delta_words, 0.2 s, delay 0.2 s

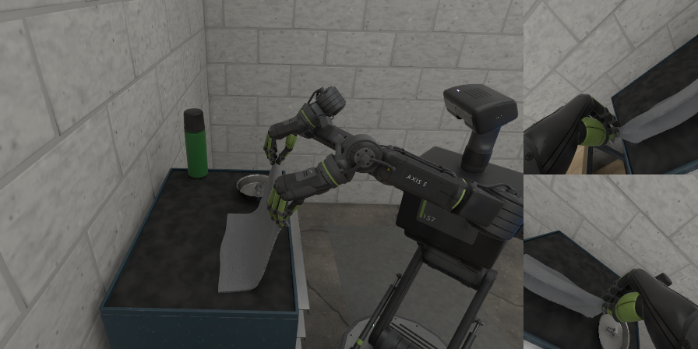R 50 454 886, -19 98 0, -98 -19 0, 0, tips 16 40 125, 22 55 126, 4 52 125, -12 47 121, -27 49 109. L 53 454 618, -24 97 1, 97 24 0, 0, tips 16 -40 125, 23 -54 127, 4 -52 125, -13 -47 122, -28 -49 109. Camera 673, 1 49 87, 100 -2 0

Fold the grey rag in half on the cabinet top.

R left 1 down 1 tipaway 0t504536481i498480491m501490495r500501500l500500500 L left 2 down 2 tipaway 0t503462479i495522490m501509495r500500500l500499500
